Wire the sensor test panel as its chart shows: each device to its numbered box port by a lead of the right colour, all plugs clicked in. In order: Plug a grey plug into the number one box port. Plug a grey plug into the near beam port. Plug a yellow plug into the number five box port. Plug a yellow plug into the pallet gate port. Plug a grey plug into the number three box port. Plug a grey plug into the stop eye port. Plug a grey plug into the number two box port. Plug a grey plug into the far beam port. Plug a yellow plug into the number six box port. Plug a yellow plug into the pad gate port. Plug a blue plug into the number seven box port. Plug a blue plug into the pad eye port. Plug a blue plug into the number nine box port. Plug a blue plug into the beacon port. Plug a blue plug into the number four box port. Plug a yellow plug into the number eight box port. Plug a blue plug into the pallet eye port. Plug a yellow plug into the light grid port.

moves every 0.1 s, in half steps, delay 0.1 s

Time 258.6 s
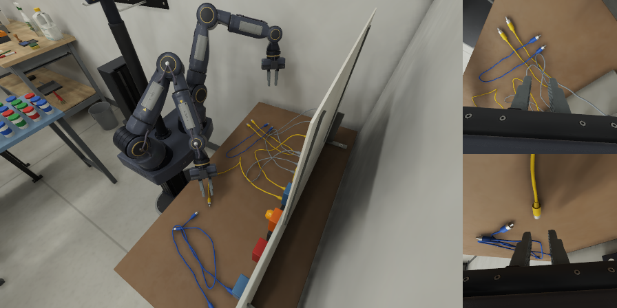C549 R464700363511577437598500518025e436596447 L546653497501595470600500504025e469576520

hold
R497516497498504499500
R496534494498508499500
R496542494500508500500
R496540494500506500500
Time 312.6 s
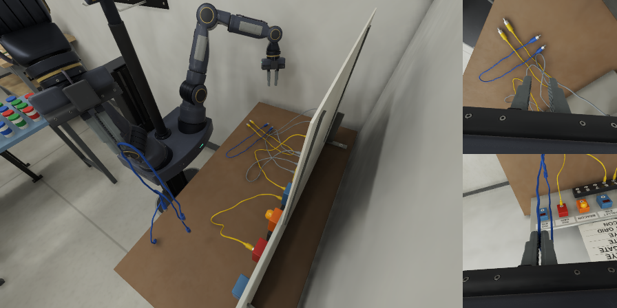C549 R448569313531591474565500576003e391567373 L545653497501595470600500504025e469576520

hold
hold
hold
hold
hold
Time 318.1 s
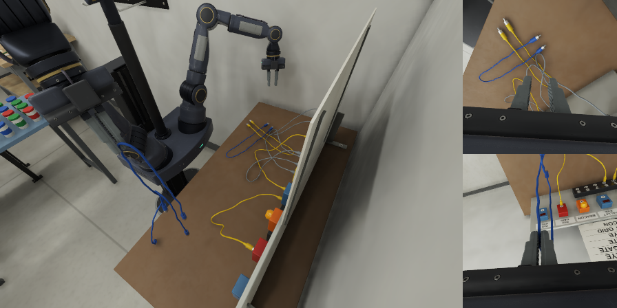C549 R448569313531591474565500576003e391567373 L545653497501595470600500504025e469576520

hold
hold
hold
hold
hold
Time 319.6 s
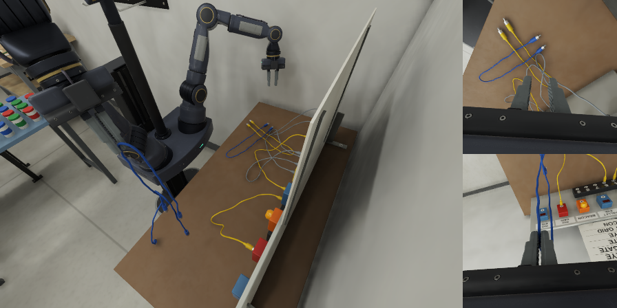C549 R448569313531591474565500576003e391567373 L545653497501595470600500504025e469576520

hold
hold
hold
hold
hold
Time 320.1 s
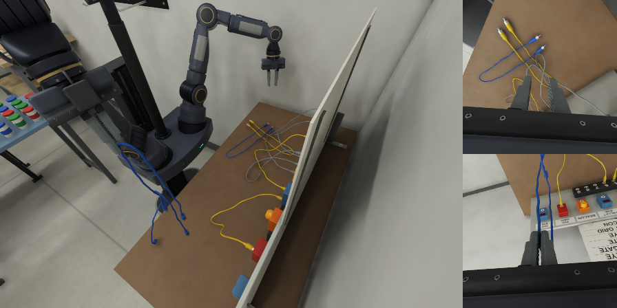C549 R448569313531591474565500576003e391567373 L545653497501595470600500504025e469576520

hold
hold
Le502496490
Le501492481
Le503490477
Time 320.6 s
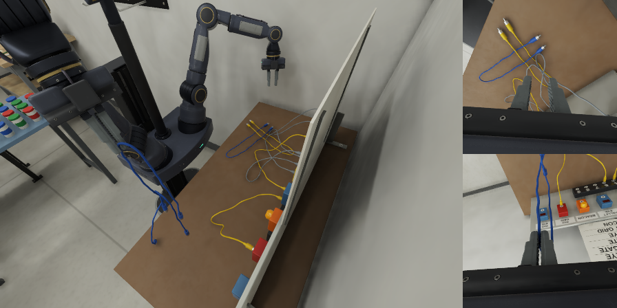C549 R448569313531591473565500576003e391567373 L545653497501595470600500503025e469576518

Le502490479
Le501492481
Le503494482
hold
Le502494484
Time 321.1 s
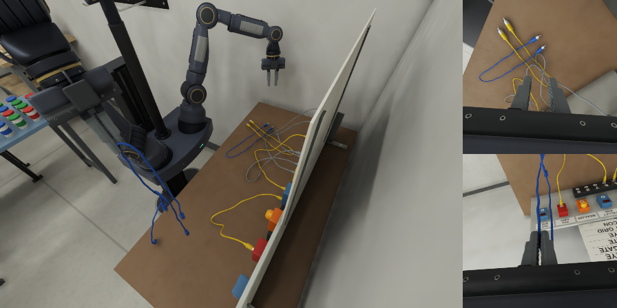C549 R448569313531591474565500576003e391567373 L545653496501595470600500503025e470574513

hold
Le503496482
hold
Le502496484
hold
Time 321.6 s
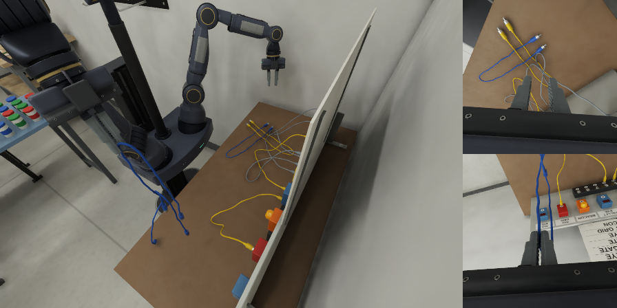C549 R447569313531591474565500576003e391567373 L545653497501595470600500504025e470572509

Le505494483
hold
Le504496480
hold
Le504496480
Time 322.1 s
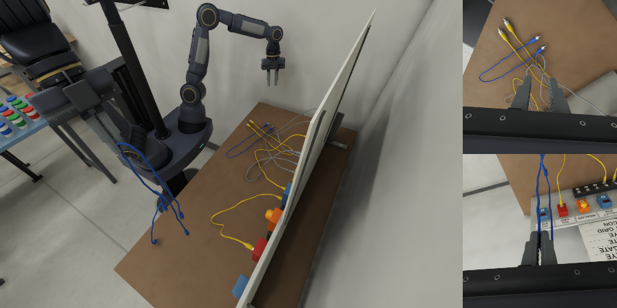C549 R448569313531591473565500576003e391567373 L545653496501595470600500503025e471571504

Le505496476
Le505496476
Le508498475
L490498492500500500519
L479498478497500501500
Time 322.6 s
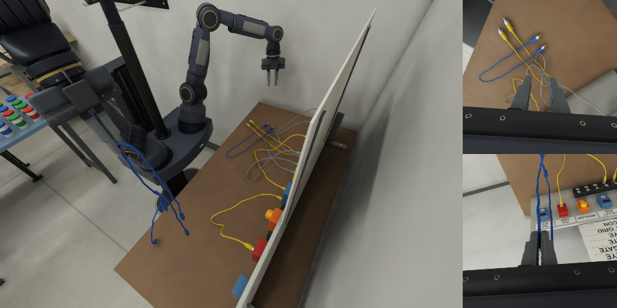C549 R448569313531591474565500576003e391567373 L544653495501595470600500503025e472570499

L463498459496498500500
L448498437492496499500
L436496424490496498500
L430496419489496500500
L430498417489496500500
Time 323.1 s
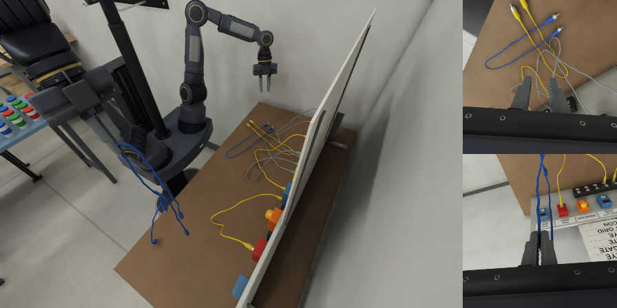C549 R447569313531591474565500576003e391567373 L531652479503593463600500507025e457569509

L428498414489496500500
L429496414489496500500
L429496414487496499500
L430496417487496499500e476516538
L430496417489496500500
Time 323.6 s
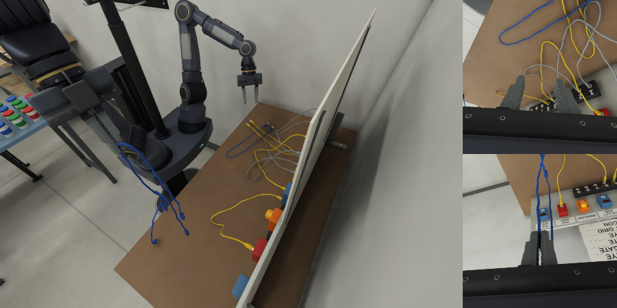C549 R447569313531591474565500576003e391567373 L511652455505589454599500511044e446573521

L430498417489496500500
L430498417487496499500
L430496417487496499500
L429496414487494499500
L431496415487496499500
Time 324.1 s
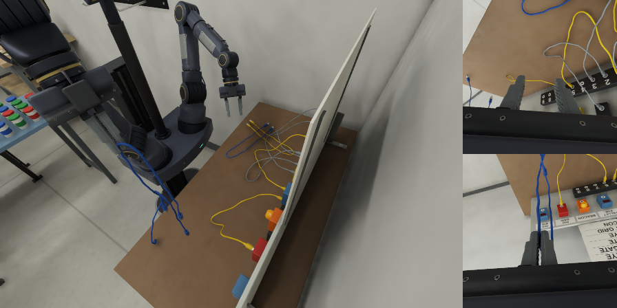C549 R447569313531591473565500576003e391567373 L492651431509583446599500516044e446574524

L433498416490496498500
L433498416490496498500
L429498414487496499500
L434496419487496499500
L435496421490496498500
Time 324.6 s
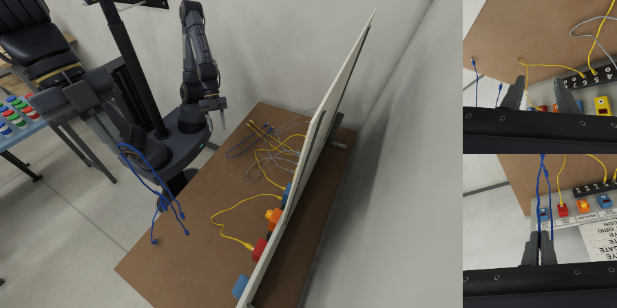C549 R447569313531591473565500576003e391567373 L472651407513577438598499520044e454570514

L437496422490496498500
L436498419489496500500e534484417
L435498417487496499500
L432502413487498499500
L436506413489500500500
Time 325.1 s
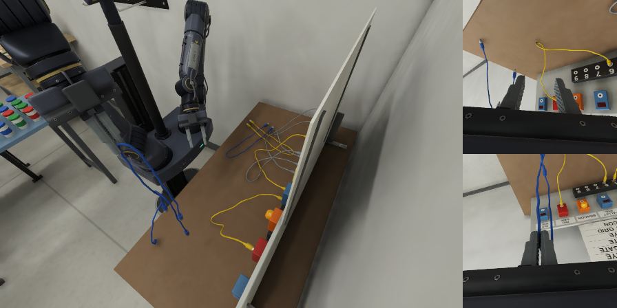C549 R447569313531591473566500576003e391567373 L456651386516571432598500522044e462566490

L444512412490500498500
L447516409490502498500
L451522408492504499500
L458526409492506499500
L458530407492508499500
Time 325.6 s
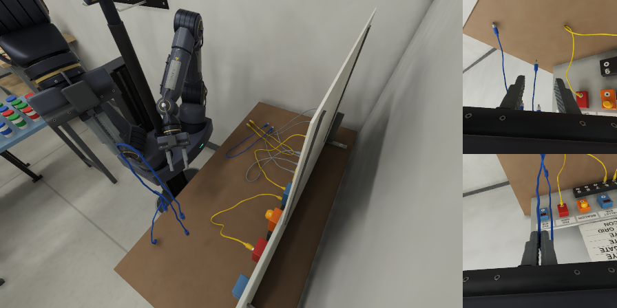C549 R447569313531591474566500576003e391567373 L441657360514566426598500518044e456568460

L458530407492508499500
L459530405492508499500
L460528408492508499500
L460530408493508501500
L461530410493508501500
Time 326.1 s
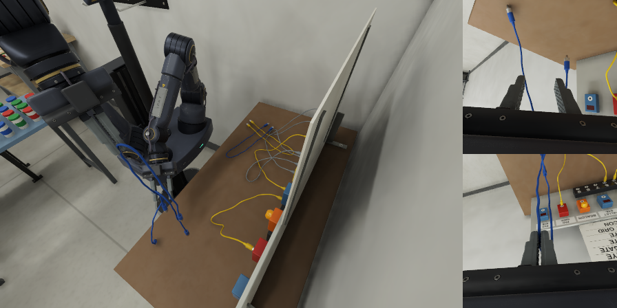C549 R447569313531591474565500576003e391567373 L429666334508561421599500510044e450580435

L468530415494506500500
L475532420494506500500
L489530433
L499528445
L505528452
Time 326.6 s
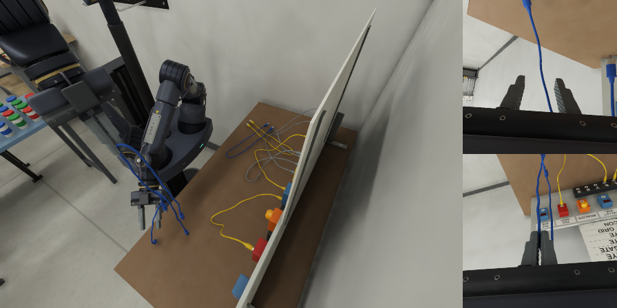C549 R447569313531591474565500576003e391567373 L422676313504558419600500505044e446594419

L507526457
L506524464
L504518474
L504508486498500499500
hold
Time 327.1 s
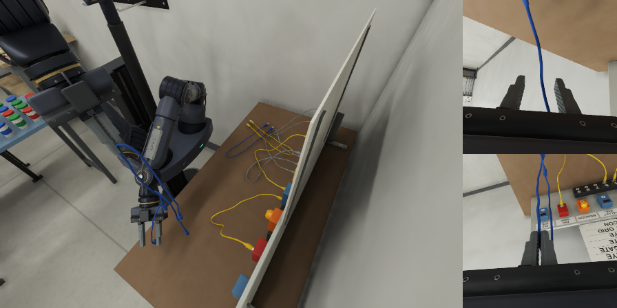C549 R447569313531591474565500576003e391567373 L423681305505558419600500506044e445602413

L501498503
hold
hold
L501498503500500500460
L501498503500500500460
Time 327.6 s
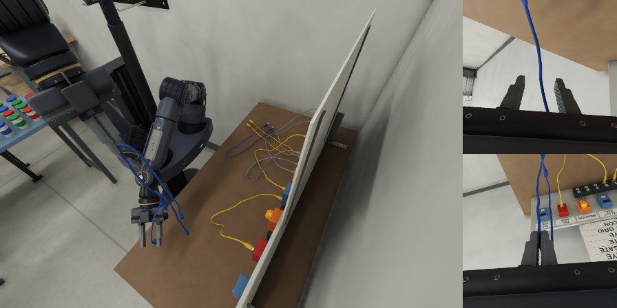C549 R447569313531591474565500576003e391567373 L423681305505558419600500506044e445603412

L499496502500500500460
L498498504500500500466
L498498504
hold
hold
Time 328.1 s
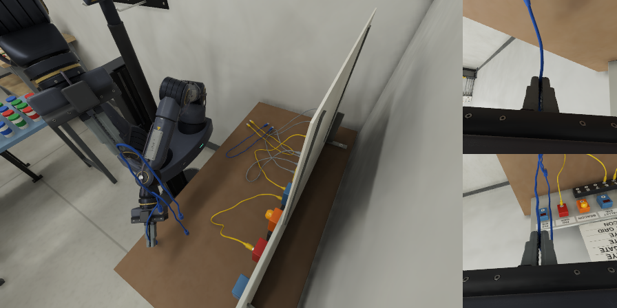C549 R447569313531591474565500576003e391567373 L423681305505558419600500506003e445602412

hold
hold
hold
hold
hold
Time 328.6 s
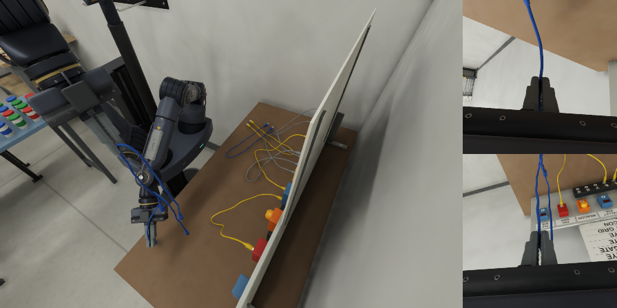C549 R447569313531591474565500576003e391567373 L423681305505558419600500506003e445602413

L500498504
hold
L500498504
L500498504
hold
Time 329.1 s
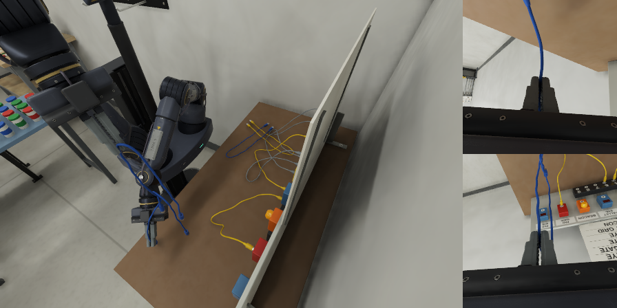C549 R447569313531591474565500576003e391567373 L423681305505558419600500506003e445602413

hold
hold
hold
hold
hold
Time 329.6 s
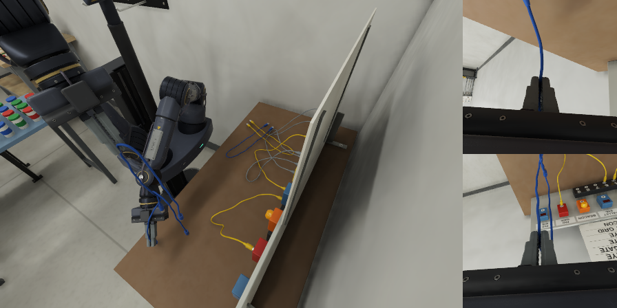C549 R447569313531591474565500576003e391567373 L423681305505558419600500506003e445602413

hold
R499494502498500499500 L508500516
R498490499497500497500 L516500528500502500500
R497488497497500497500 L521500537500504500500
R495486496495500496500 L524502542
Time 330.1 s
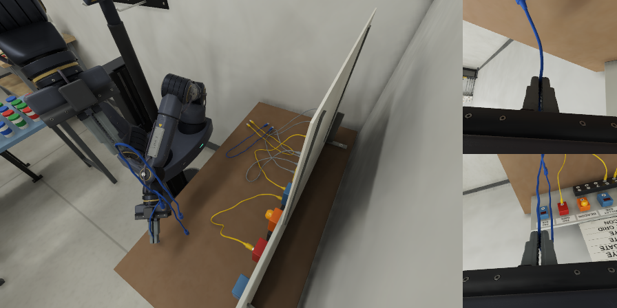C549 R447568312533590472565500576003e392567373 L427682311503558419600500504003e449599415

R496486494495500496500 L528504546500504500500e538480518
R496484494496500494500 L529504549502504501500e544482520
R496482494494500493500 L530502553502504501500e551486523
R496482494494500493500 L535502558502504501500
R496482494494500493500 L536502558502504501500
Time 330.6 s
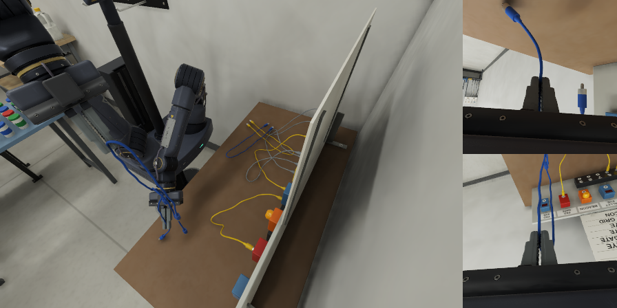C549 R446564309538587468565500576003e391568373 L436683325500559419600501500003e462594421

R497480492494500493500 L536504558501504498500
R495480491494500493500 L536506560501504498500
R495482491493500495500 L538504561502504501500e555492536
R495480491494500493500 L538504561502506501500e551492539
R495480491494500493500 L536504560502506501500
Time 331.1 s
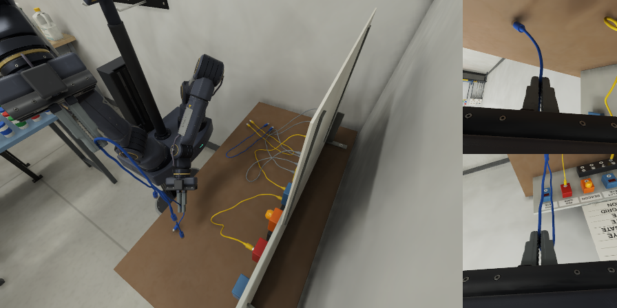C549 R445559306542583464565500576003e391568372 L445684340497560420600500496003e478592431

R495480491494500493500 L537504563502504501500e565506546
R496480494494500493500 L538504561502504501500e574516550
R496482494493500495500 L537504557501504498500e572520551
R494482493493500495500 L533504555501504498500e569524552
R497482492496500494500 L532502554500504500500e565526557
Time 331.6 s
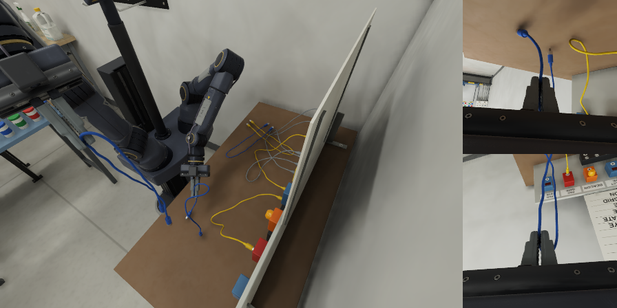C549 R444554303547578459565500576003e392568371 L457685357494561421600500492003e497596445

R496482494496500494500 L529502549502504501500e557526556
R498486495495500496500 L528502546502504501500e550524557
R495486496495500496500 L525502543500504500500e541520554
R495488496497502497500 L521502537500504500500e533518546
R497488497498500495500 L517502531e527518539
